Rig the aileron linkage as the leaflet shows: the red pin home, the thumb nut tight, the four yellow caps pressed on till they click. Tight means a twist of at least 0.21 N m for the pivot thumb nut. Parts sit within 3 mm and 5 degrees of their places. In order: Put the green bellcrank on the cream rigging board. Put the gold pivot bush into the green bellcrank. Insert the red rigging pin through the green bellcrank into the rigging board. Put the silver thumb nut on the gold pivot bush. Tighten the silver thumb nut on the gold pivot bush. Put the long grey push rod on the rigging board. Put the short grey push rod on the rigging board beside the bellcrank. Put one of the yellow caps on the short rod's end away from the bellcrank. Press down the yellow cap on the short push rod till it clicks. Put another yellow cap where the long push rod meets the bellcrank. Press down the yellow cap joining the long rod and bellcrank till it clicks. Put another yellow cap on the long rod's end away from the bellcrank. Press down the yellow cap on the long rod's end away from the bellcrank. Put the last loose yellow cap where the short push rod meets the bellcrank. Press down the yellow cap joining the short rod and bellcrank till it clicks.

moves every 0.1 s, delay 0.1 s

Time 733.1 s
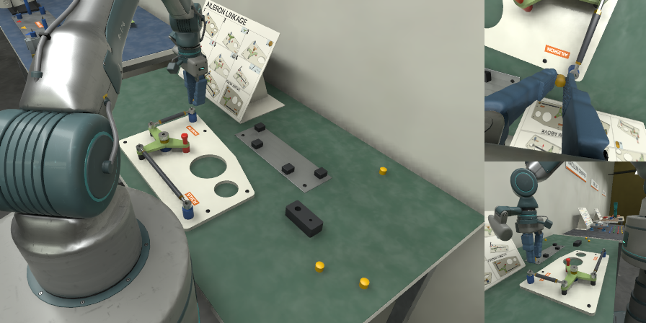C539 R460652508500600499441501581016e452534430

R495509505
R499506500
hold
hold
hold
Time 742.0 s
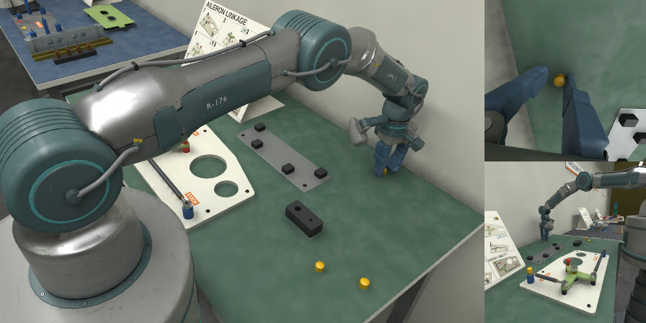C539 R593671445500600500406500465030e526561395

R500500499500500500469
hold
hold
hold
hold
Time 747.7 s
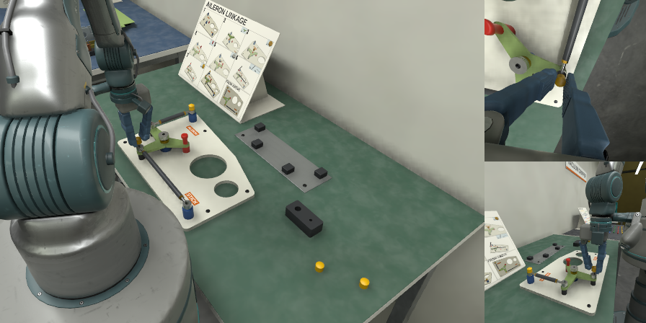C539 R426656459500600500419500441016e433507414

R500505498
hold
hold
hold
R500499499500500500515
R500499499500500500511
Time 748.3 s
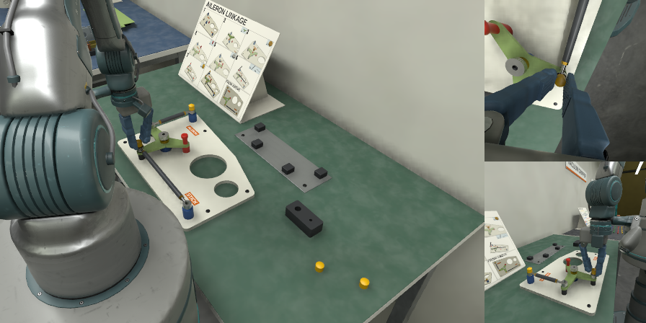C539 R427658459500600500419500441016e433508415

hold
hold
hold
R498497498
R497495497
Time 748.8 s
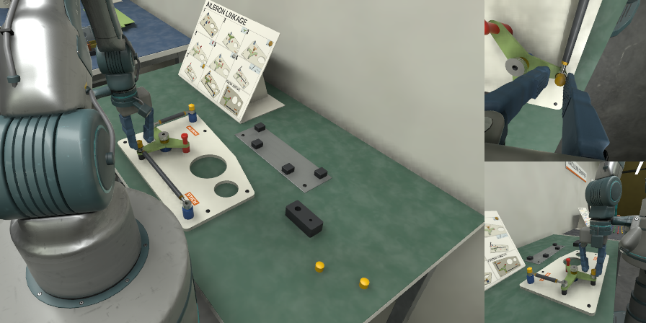C539 R427658459500600500419500442027e433508415

R498489497
R500485498
R504486501
R507490503
R508496504
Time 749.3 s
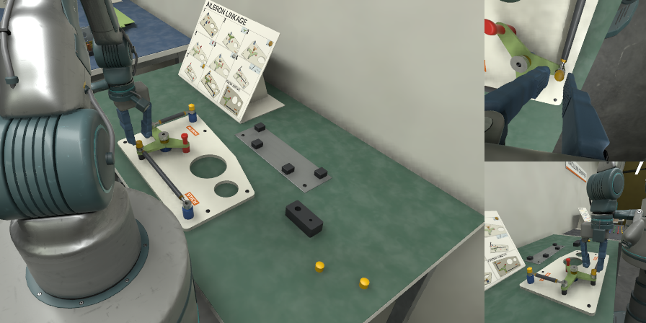C539 R427652459500600500419500441027e434505412

R507500504
R504504502
R501506499
R500507498
R500506498
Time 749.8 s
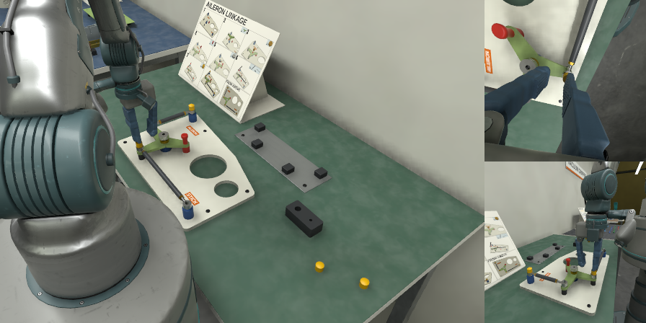C539 R429654460500600500419500441027e435507414

R500506498
hold
hold
R502489497
R506474494500499500500
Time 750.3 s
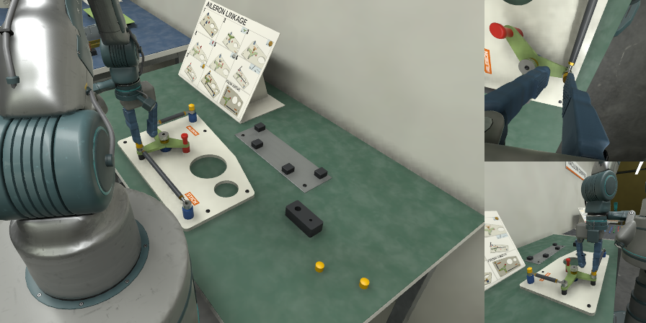C539 R429653460500600500419500441027e435506413

R520470483501497500500
R535479470500495500500
R544490464500494500500
R546497465500494499503
R547501465500494499500
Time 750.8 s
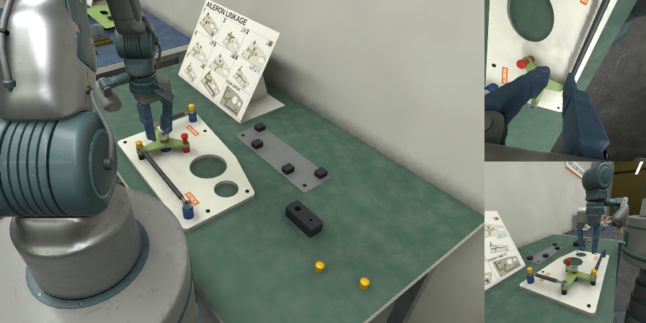C539 R449645445500600501425500434027e446495403

R547501465499494499500
R548501464499494499500
R548501464499493499500
R548501465500493499500
R548501465500493499500
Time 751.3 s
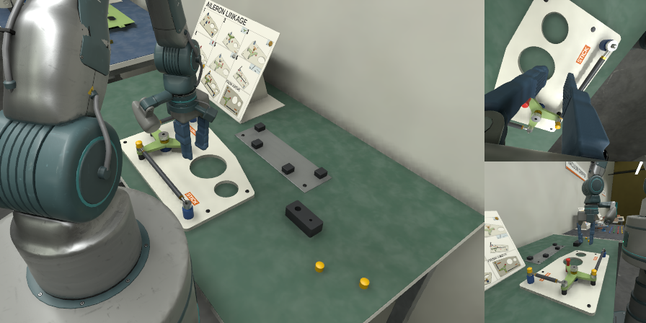C539 R472646430500600500432500426030e463492397

R548502464500493499500
R548502464499493499500
R547501465499493499500
R547499466500493499500
R547500466500493499500
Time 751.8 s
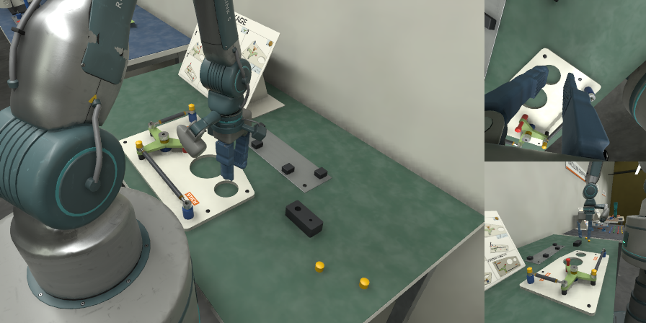C539 R497647412499600501442500418030e481492387

R547502465499493499500
R546503465499494499500
R546503466499494499500
R546503466499494499500
R546503465499494499500
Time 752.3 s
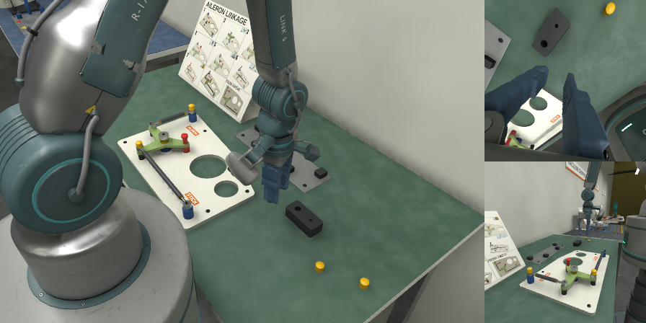C539 R523649393499600500453500412030e497494375

R547502464500495499500
R547502465500495499500
R543501468499496499500
R537500472
R529499478
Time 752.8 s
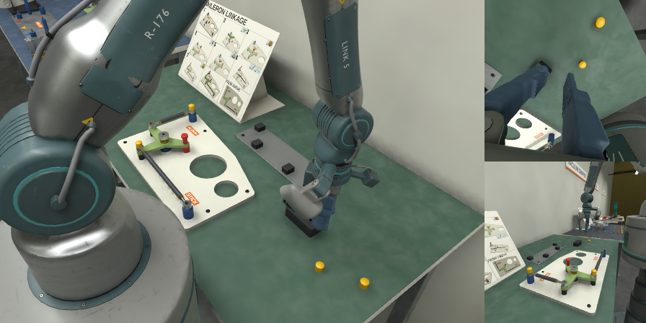C539 R545650376499600501459500409030e509498362

R522500484
R512500492
hold
hold
hold
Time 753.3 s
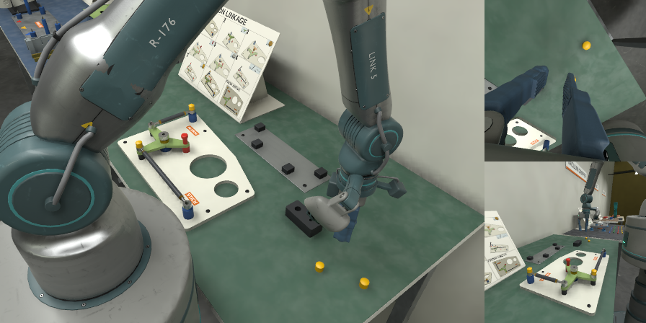C539 R550650373500600500459500409030e512499360

hold
hold
hold
R498499501
hold
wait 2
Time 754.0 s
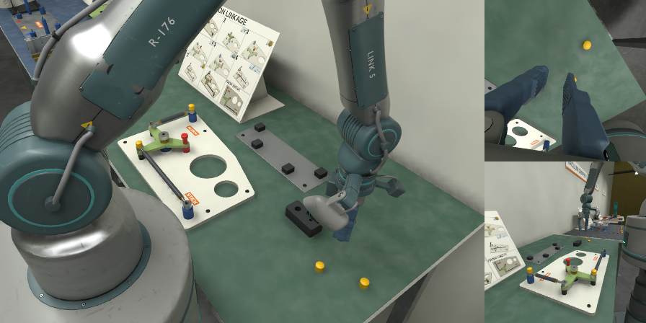C539 R550650373500600500459500409030e512499360

B496500500
B484501500
R498498500 B471502500
B467502499
B475502499
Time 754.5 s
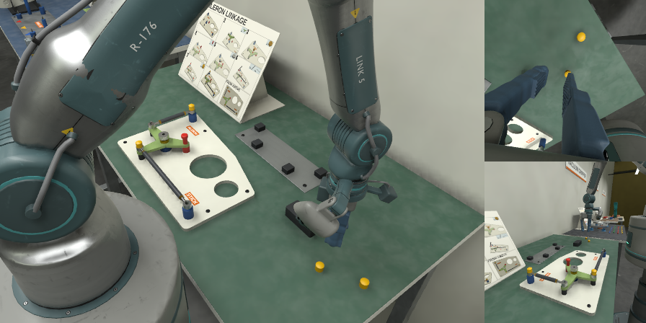C539 R541650368500600500459500409030e504499354

hold
hold
hold
hold
hold
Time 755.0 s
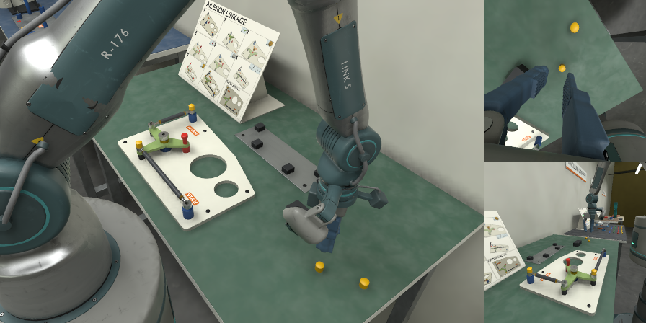C539 R540650367500600500459500409030e502499353

hold
hold
hold
hold
hold
R499510499
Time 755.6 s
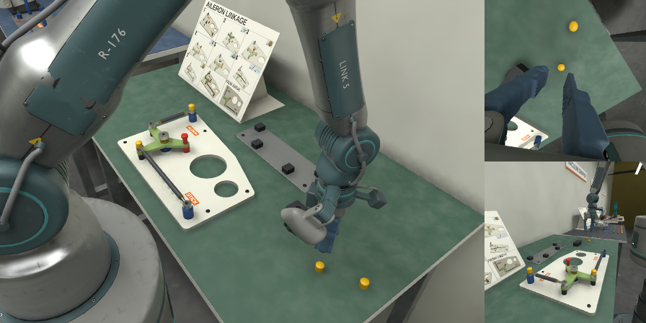C539 R540650366500600500459500409030e502499353

R500521499
R501525499
R500520499
R498514499
R498509500
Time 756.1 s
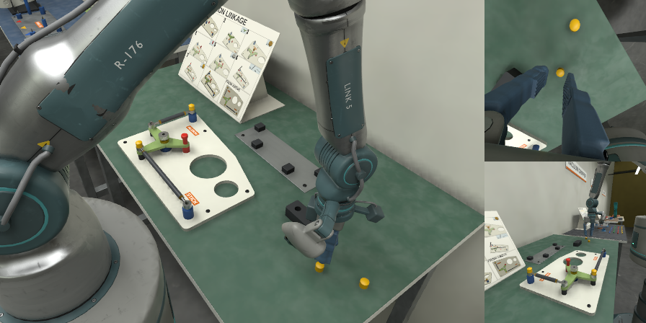C539 R540661366500600500459500409030e508507355

hold
hold
R499499500
hold
R498500500
R497507500
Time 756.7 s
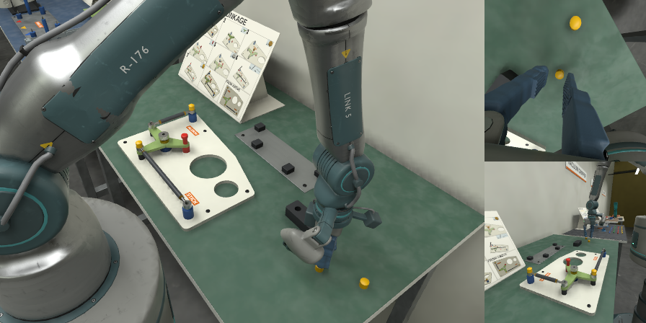C539 R540662366500600500459500409030e509508355

R495516500
R497519501
R499517501
R500511502
R500507502
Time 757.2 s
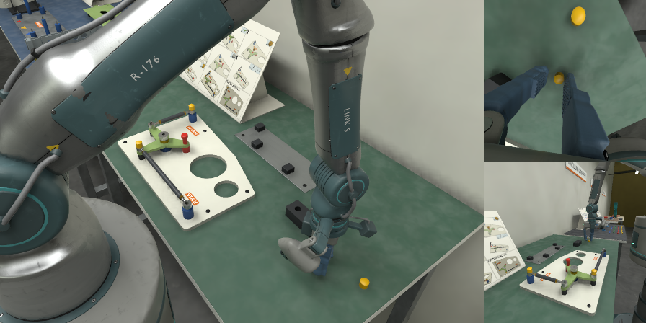C539 R540670366500600500459500409030e514515357

hold
hold
R499500500500500500470
R499500500
hold
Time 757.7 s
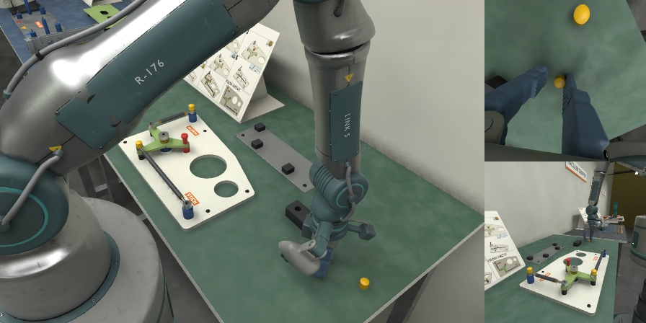C539 R540671367500600500459500409023e514516358

hold
hold
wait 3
R495484503500497500500
R489470506500493500500
R475465513500488500500
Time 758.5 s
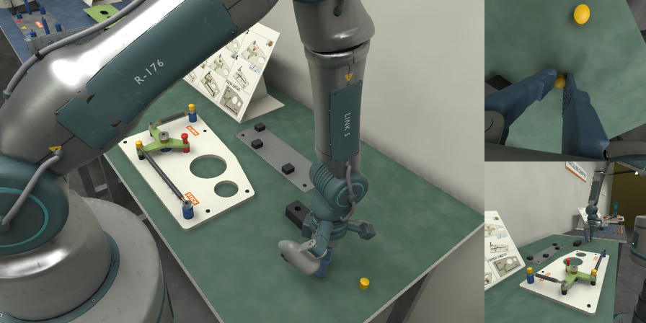C539 R539668368500600500461500408016e510510358

R462473519500483500500
R456482524500481500500
R455490524500481500500
R456493523500481501500
R458492521500481501500
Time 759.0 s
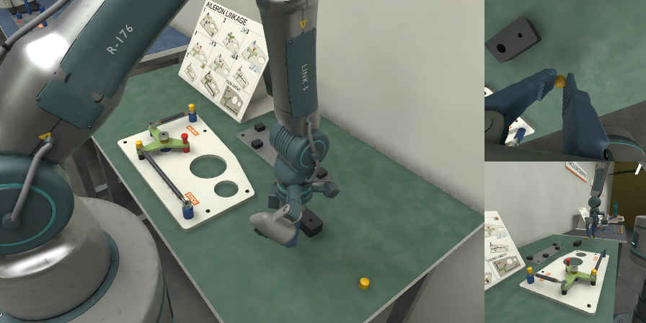C539 R519657378501600499491500400016e496500367

R458491520501481501500
R458492519501481500500
R458492520500481500500
R459492521500481501500
R458491522500481501500
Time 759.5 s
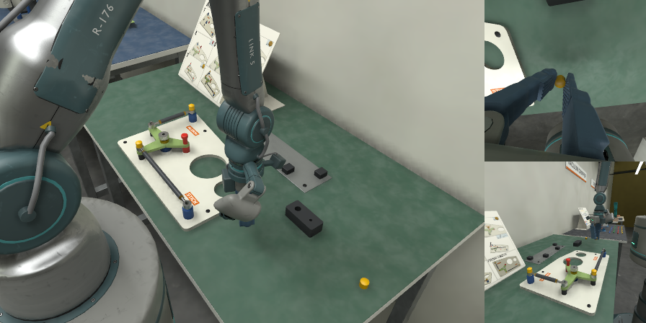C539 R498653389501600500526499403016e482495377

R457491522500481501500
R455492522500482500500
R455496522501484501500
R462501519501488501500
R471506514500493501500
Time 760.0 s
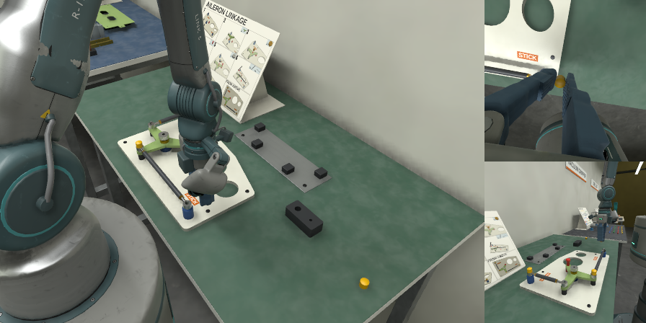C539 R475650400501600500555500416016e465493386

R484509509
R493510503
R498506499
hold
hold
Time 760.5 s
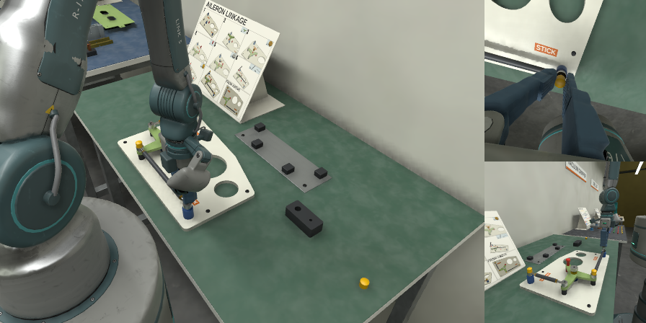C539 R469655404500600500558500419016e463496391

hold
hold
hold
R501499498
hold
hold
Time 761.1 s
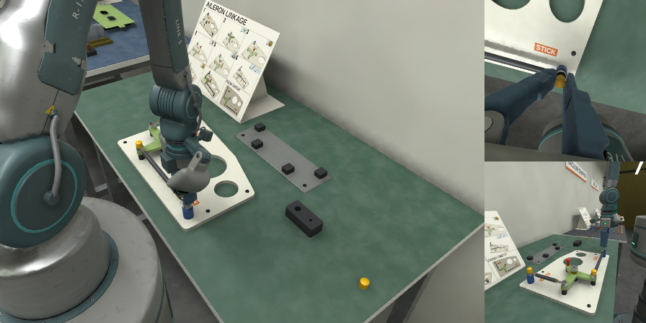C539 R470655404500600500558500419016e463496391

R500499498
hold
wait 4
R499501498
R498502498
R499503498
